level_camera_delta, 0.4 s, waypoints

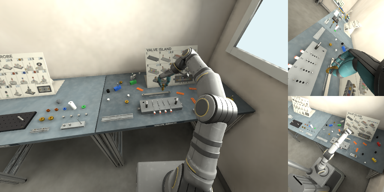R 120 410 516, 0 100 0, -99 0 17, 9, tips 13 28 105, 18 49 105, 3 50 106. Base. Camera 551, 0 70 72, 100 0 0

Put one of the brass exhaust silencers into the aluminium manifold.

R499500500500500500491t499511497i500494498m501493497 B537486566
